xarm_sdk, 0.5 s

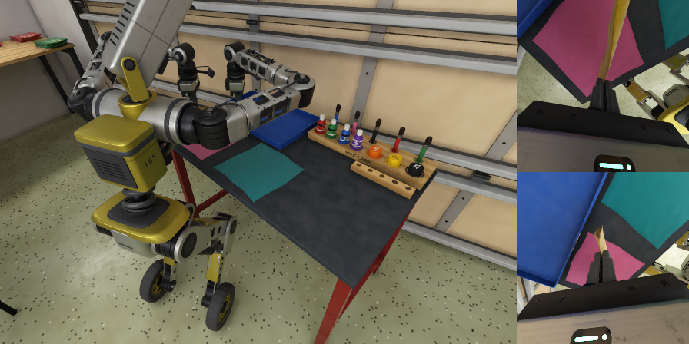R 399 -130 165, 0 0 -100, -94 -33 0, 2. L 338 40 166, 0 0 -100, -94 -33 0, 2. Base. Camera -454 -551 648, 69 28 -66, 35 -93 -3
right.set_servo_cartesian([398.5, -130.4, 165.5, 179.9, 0.0, -70.6])
right.set_gripper_position(18)
left.set_servo_cartesian([338.0, 39.5, 165.7, 179.8, 0.0, -70.8])
left.set_gripper_position(18)
base.move(0.0, 0.0, 0.0)

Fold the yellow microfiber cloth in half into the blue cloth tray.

right.set_servo_cartesian([398.3, -130.7, 165.6, 179.9, 0.0, -70.7])
right.set_gripper_position(33)
left.set_servo_cartesian([337.6, 39.3, 165.9, 179.9, 0.0, -70.8])
left.set_gripper_position(31)
base.move(18.7, -0.3, -2.6)
